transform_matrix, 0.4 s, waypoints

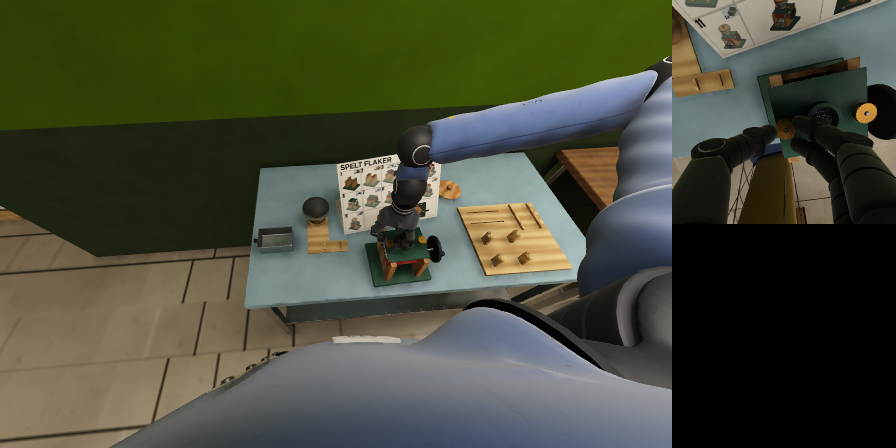R 478 -275 182, -1 0 -100, -34 -94 1, 17, tips 0 -21 176, 15 19 178, -15 19 178. Base. Camera 125 -22 896, 53 -11 -84, -20 -98 0
matrix: 0.941 -0.337 -0.009 0.478 -0.337 -0.941 -0.002 -0.275 -0.007 0.005 -1.000 0.182; gripper: 0.017; thumb: 0.000 -0.021 0.176; index: 0.015 0.019 0.178; middle: -0.015 0.019 0.178
base: 0.000 0.000 0.000

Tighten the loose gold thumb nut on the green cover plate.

matrix: 0.912 0.411 -0.008 0.476 0.411 -0.912 -0.001 -0.276 -0.008 -0.002 -1.000 0.181; gripper: 0.010; thumb: 0.000 -0.018 0.176; index: 0.015 0.016 0.177; middle: -0.015 0.016 0.178
